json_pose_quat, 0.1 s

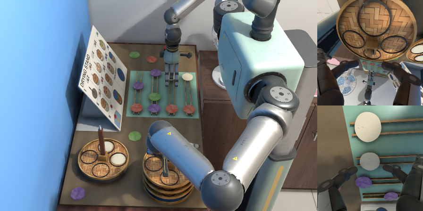R 220 -498 45, 0 0 -100, 15 99 0, 57, tips 0 -38 135, 23 103 129, 0 36 137, -23 101 131. L 346 102 186, -26 -45 -86, 95 -26 -15, 49, tips 0 35 130, 23 -103 129, 0 -32 132, -23 -103 129. Camera 559 983 1332, -13 -69 -71, -99 16 2
{"right": {"position": [0.220, -0.498, 0.045], "rotation": [0.000, -0.076, -0.997, -0.001], "gripper": 0.057, "thumb": [0.000, -0.038, 0.135], "index": [0.023, 0.103, 0.129], "middle": [0.000, 0.036, 0.137], "ring": [-0.023, 0.101, 0.131]}, "left": {"position": [0.346, 0.102, 0.186], "rotation": [0.096, 0.754, 0.600, -0.250], "gripper": 0.049, "thumb": [0.000, 0.035, 0.130], "index": [0.023, -0.103, 0.129], "middle": [0.000, -0.032, 0.132], "ring": [-0.023, -0.103, 0.129]}}

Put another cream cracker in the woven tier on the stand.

{"right": {"position": [0.218, -0.498, 0.038], "gripper": 0.056, "thumb": [0.000, -0.038, 0.136], "ring": [-0.023, 0.104, 0.128]}, "left": {"position": [0.345, 0.102, 0.186], "rotation": [0.097, 0.754, 0.600, -0.250], "gripper": 0.050, "middle": [0.000, -0.033, 0.132]}}
